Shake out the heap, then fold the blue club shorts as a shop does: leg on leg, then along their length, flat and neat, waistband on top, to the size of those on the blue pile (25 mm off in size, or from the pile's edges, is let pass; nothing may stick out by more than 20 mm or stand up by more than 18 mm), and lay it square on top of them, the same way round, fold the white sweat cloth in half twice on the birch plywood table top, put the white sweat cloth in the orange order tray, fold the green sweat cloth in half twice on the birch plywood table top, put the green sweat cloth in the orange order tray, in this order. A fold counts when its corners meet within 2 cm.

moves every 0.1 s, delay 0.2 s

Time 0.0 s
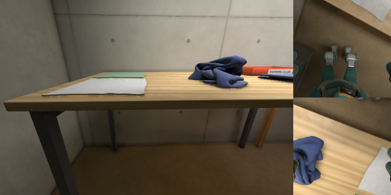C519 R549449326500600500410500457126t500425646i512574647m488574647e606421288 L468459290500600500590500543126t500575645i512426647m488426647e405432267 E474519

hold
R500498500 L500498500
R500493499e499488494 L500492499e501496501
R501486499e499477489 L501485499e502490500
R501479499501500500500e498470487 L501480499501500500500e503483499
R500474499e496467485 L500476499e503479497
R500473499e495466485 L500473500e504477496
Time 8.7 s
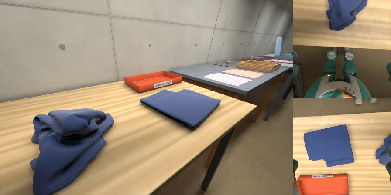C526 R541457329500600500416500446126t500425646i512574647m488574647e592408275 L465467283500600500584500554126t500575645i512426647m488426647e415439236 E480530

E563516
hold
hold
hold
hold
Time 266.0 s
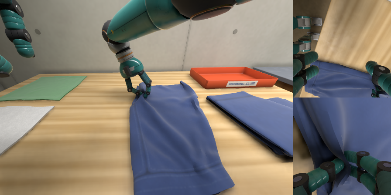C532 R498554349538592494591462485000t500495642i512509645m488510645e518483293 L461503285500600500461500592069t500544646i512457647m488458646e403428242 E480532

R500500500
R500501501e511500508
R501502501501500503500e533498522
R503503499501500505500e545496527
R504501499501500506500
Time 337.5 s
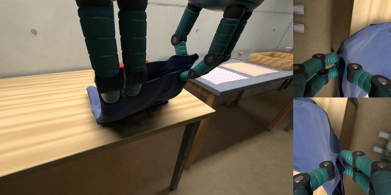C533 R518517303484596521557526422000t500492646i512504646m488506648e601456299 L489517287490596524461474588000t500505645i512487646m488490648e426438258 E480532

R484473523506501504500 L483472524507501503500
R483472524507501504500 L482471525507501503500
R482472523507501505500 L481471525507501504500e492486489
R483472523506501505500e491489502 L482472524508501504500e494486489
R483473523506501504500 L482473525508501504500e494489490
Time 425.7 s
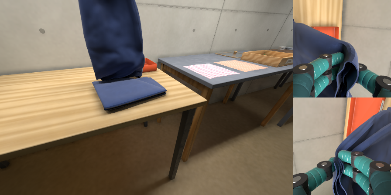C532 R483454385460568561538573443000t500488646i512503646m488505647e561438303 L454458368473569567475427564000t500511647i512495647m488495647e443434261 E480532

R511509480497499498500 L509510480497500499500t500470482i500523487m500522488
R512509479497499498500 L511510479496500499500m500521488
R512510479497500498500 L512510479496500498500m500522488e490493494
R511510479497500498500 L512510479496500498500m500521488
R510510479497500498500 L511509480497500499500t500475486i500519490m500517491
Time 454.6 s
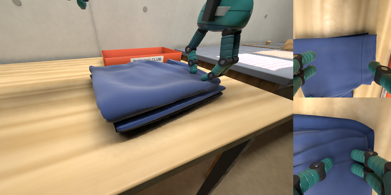C533 R535522314496600508550509414025t500478646i512521647m488520647e610447301 L471487314500600500464500593077t500548646i512454646m488453647e410438271 E480532

R502487500i500501501
R501487500i500499500m500500499
R500486501i500498499m500499500
R500486503m500499500
R500487505
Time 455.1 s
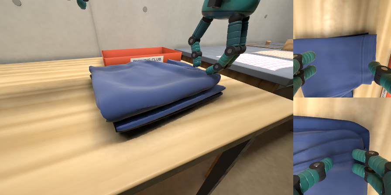C533 R536516314496600508550509414026t500478646i512522647m488522647e612445299 L471487314500600500464500593077t500548646i512454646m488453647e410438271 E480532

R498488508
R497489510
R497492508
R498494507
hold
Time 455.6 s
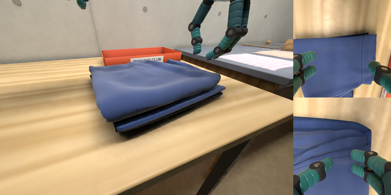C533 R535510318496600508550509414025t500478646i512521647m488521647e611443300 L471487314500600500464500593077t500548646i512454646m488453647e410438271 E480532

R499499501
hold
hold
R498500505
R495501512499501499500
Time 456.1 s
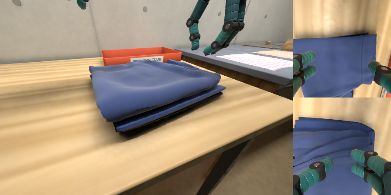C533 R535509319496600508550509414025t500478646i512521647m488521647e610443300 L471487314500600500464500593077t500548646i512454646m488453647e410438271 E480532

R492502518498501499500
R491503523497500498500
R491504524497500498500
R491505523497500498500
R491506521498500499500
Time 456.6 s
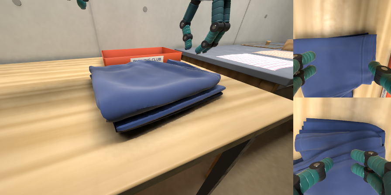C533 R531510329498600503549504413025t500478646i512521647m488521647e604446306 L471487314500600500464500593077t500548646i512454646m488453647e410438271 E480532

R492507520498500499500
R493510519
R493514517
R494514513
R496511509
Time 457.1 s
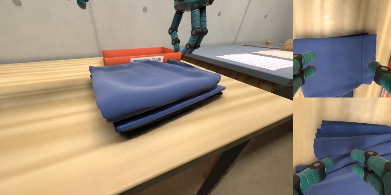C533 R527514339500600500550500413025t500478646i512521647m488521647e596450312 L471487314500600500464500593077t500548646i512454646m488453647e410438271 E480532

R498506504
hold
hold
hold
R500502501
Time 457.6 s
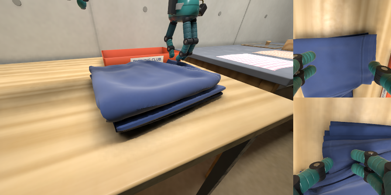C533 R526518342500600500550500413025t500478646i512521647m488521647e594452313 L471487314500600500464500593077t500548646i512454646m488453647e410438271 E480532

R500504501
R501505500
R501505500
R501505500
R500505500
R500505500
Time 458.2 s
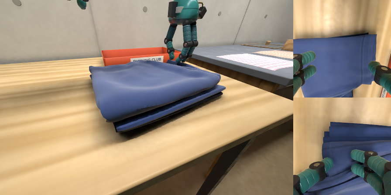C533 R526520342500600500549500413025t500478646i512521647m488521647e594453313 L471487314500600500464500593077t500548646i512454646m488453647e410438271 E480532

R500505500
R501505500
R501506501
R500506501
R500505500
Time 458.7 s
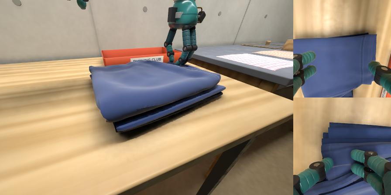C533 R526523342500600500549500413025t500478646i512521647m488521647e594454313 L471487314500600500464500593077t500548646i512454646m488453647e410438271 E480532

R500505500
R501505500
R501506500
R501506500
R500500500i500502501
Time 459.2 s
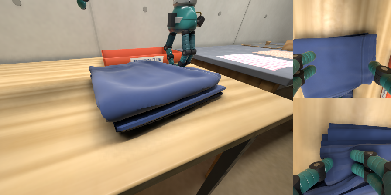C533 R526525342500600500550501413025t500478646i512519646m488521646e594455313 L471487314500600500464500593077t500548646i512454646m488453647e410438271 E480532

hold
Ri500502501
hold
Ri500502501m500499500
hold
hold
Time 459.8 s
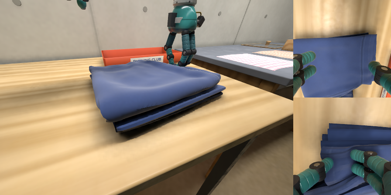C533 R526525342500600500550500413025t500478646i512520647m488521647e594455313 L471487314500600500464500593077t500548646i512454646m488453647e410438271 E480532

R502500500
R504500501500499499500
R504500502
R504500503i500502500
R504499503
R504499502i500499500
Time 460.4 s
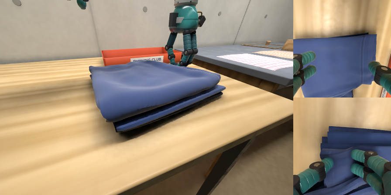C533 R528525343501600500550500414025t500478646i512522647m488520647e595455313 L471487314500600500464500593077t500548646i512454646m488453647e410438271 E480532

hold
hold
hold
R501494501i500500499m500501500
R501487501
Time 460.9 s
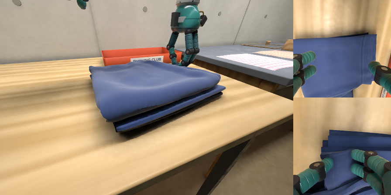C533 R529524343501600500550500414025t500478646i512521647m488520647e596454313 L471487314500600500464500593077t500548646i512454646m488453647e410438271 E480532

R501480501499500501500
R501475500
R500473500
R500473499
R498473498
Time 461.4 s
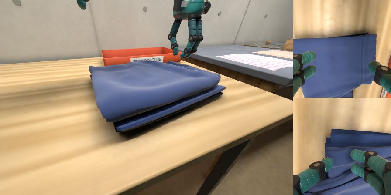C533 R529513344500600499550500414025t500478646i512521646m488521647e597451311 L471487314500600500464500593077t500548646i512454646m488453647e410438271 E480532

R497473497
R495473495
R494474494
R495480494
R496485496
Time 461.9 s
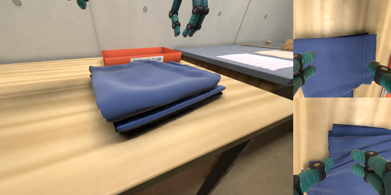C533 R527499342500600500550500414025t500478646i512521646m488521647e595446311 L471487314500600500464500593077t500548646i512454646m488453647e410438271 E480532

R498492498
hold
hold
Lt500504500i500509500m500509500
Li500516501m500517501
Li500513502m500514502
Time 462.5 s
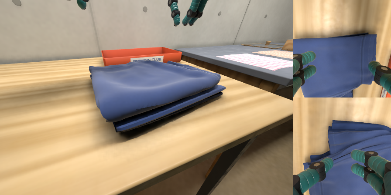C533 R526495341500600499550500414025t500478646i512521646m488521647e595444311 L471487314500600500464500593077t500549646i512455646m488455647e410438271 E480532

Li500512502m500513502
Li500513501m500514500
Li500515500m500515499
Li500515499m500516498
Li500514498m500513498
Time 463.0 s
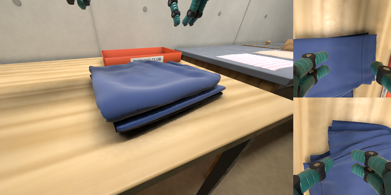C533 R526495341500600499550500414025t500478646i512521646m488521647e595444311 L471487314500600500464500593057t500551646i512476649m488478648e410438271 E480532

hold
hold
hold
hold
Rt500480500i500489500m500489500
Rt500475501
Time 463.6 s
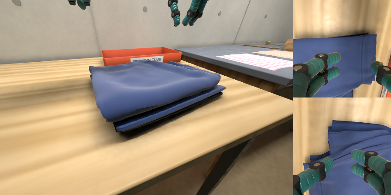C533 R526495341500600499550500414025t500478646i512521646m488521647e595444311 L471487314500600500464500593044t500551646i512490647m488490646e410438271 E480532

Rt500475500
Rt500484499
Rt500492499i500498500
hold
hold
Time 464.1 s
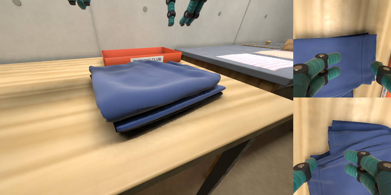C533 R526495341500600499550500414043t500450646i512510646m488510647e595444311 L471487314500600500464500593044t500551646i512490647m488490646e410438271 E480532

hold
hold
R494504501499500499500e491499504 L499506504498499499500
R486509503497501498500e483501509 L498512508496499498500
R477514506495501497500 L497520513493498497500
R471517507494500496500 L496524517491497496500
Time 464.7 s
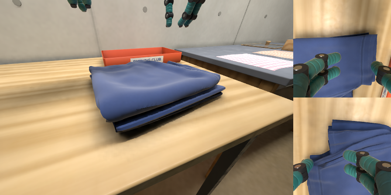C533 R523497341501600497550497413044t500448646i512510646m488510647e591444313 L470490316502600497464503593044t500552646i512490647m488490646e411440272 E480532

R469519507493500496500 L495526518491498496500
R470520507493500496500 L494526517491498496500
R470519507493500496500 L495527517491497496500
R470519507494500496500 L495526518491497496500
R470519508494500496500 L495526519491497496500
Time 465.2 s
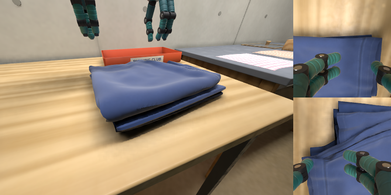C533 R508506345509598484549482415044t500448646i512510646m488510647e570450321 L468503325510597480460522589044t500552646i512490647m488490646e417451277 E480532

R471518508494500496500 L496526518492497497500
R476515506495500497500 L497521514494498497500
R483510504497500498500 L497514510496499498500
R492505502 L498507505498499499500
R497502500500500500500
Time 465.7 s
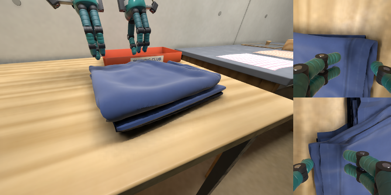C533 R494515348515595473547469417044t500448646i512510646m488510647e548457322 L466515333517593467459537583044t500552646i512490647m488490646e431460282 E480532

hold
R500500500
L500500501
R499504502 L499504503
R498509504 L499508504500500501500
R498512505 L498511504
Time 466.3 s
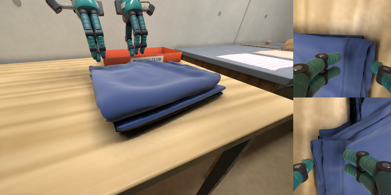C533 R494515348515595473547469417044t500448646i512510646m488510647e546458322 L466516333517593467458538583044t500552646i512490647m488490646e433461282 E480532

R498511504 L498510504
R499506503500500499500 L499506503
hold
hold
hold
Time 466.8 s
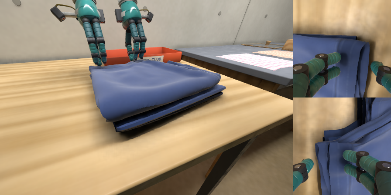C533 R493520350516595473547469417044t500448646i512510646m488510647e543460321 L465520335517593466458537583044t500552646i512490647m488490646e436463282 E480532

R500500500
R500502500 L500502500
R500504500 L500504500
R500505500 L500505500
R500505500500499501500 L500505500
R500505500 L500506500
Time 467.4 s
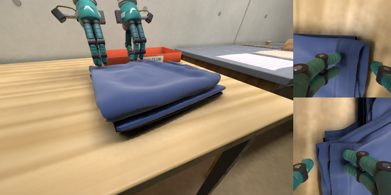C533 R493521350516595473547469417044t500448646i512510646m488510647e543461321 L465521335517593467458537583044t500552646i512490647m488490646e436464283 E480532

R500505500 L500505500
R500505499 L500505500
R500505499 L500505500
R500505500 L500505500
R500506500 L500505500
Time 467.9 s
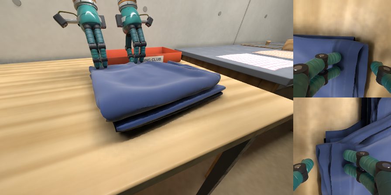C533 R493524350515595473548469418044t500448646i512510646m488510647e544462321 L465524335517593467458537583044t500552646i512490647m488490646e437466282 E480532

R500506500 L500505500
R500505500 L500505500
R500500500 L500500500
hold
hold
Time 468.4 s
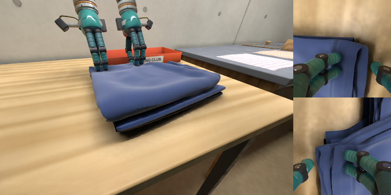C533 R493525350515595473548469418044t500448646i512510646m488510646e543463321 L465525335517593467458537583044t500552646i512491646m488491646e437466283 E480532

hold
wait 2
Lt500487500
Lt500481500
hold
hold
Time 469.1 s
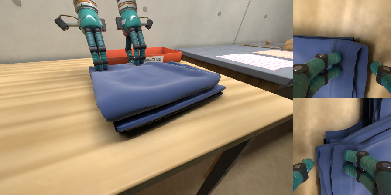C533 R493525350515595473548469418044t500448646i512510646m488510647e543462321 L465525335517593467458537583038t500545646i512490646m488491646e437466282 E480532

hold
hold
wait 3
Rt500519500
hold
hold
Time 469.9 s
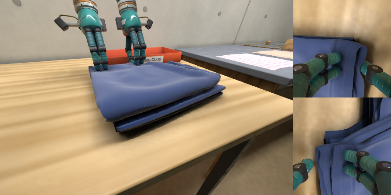C533 R493525350515595473548469418044t500449646i512510646m488510647e543462321 L465525335517593467458537583026t500533646i512490646m488491646e437466282 E480532

hold
hold
hold
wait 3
R501501500501500501500 L500501500502500501500
R501500500503500502500 L500500500504500502500
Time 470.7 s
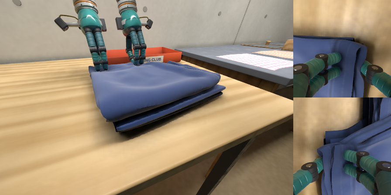C533 R493525350515595473548469418026t500467646i512510646m488510647e543462321 L465525335517593467458537583026t500533646i512490646m488491646e437466282 E480532

R501500500505500503500 L500500500506500503500
R500500500506500503500 L500500500507500503500
R501500500506501503500 L500499500508500503500
R501500500506500504500 L500499500508500504500
R501500500506500504500 L500500499508500504500
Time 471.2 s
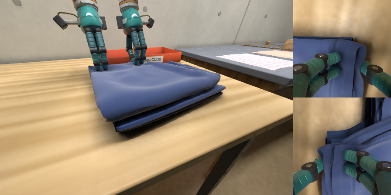C533 R493525350511598482549479415026t500467646i512510646m488510647e550461322 L465525335512597477456526586026t500533646i512490647m488490646e427465281 E480532

R501499500506500504500 L500499499508500504500
R501499500506500504500 L500500499508500504500
R501500500506500504500 L501500499508500504500
R500500500505500503500 L501500499507500503500
R500500500504500502500 L500500499505500502500
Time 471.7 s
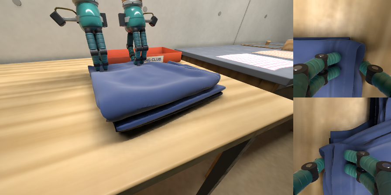C533 R493524350504600493550493414026t500467646i512510647m488510647e559459323 L465524335504600492455509589026t500533646i512490647m488490646e420462279 E480532

R500500500 L500500500
hold
hold
hold
Lt500482500
hold
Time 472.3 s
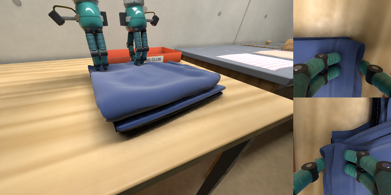C533 R493524350502600497550496413026t500467646i512510647m488510647e560459322 L465524335502600497455504589026t500533646i512490647m488490646e418461278 E480532

Lt500483500
hold
hold
hold
hold
